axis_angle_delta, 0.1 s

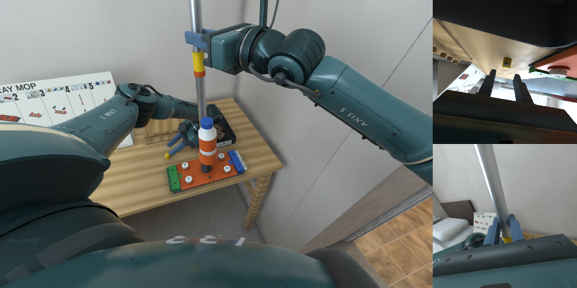R 425 290 458, 20 98 -3, 98 -20 0, 21. L 416 443 49, -64 51 -57, -62 -78 0, 38. Base. Head 32 46. Camera 98 42 567, 59 37 -72, 52 -85 0

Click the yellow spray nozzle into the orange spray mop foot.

right position: 0.0 0.0 0.0; gripper: 0.0
left position: -0.6 0.4 -1.3; rotation: 0.03 0.12 0.99 0.5; gripper: 3.3
base: 0.0 0.0 0.0
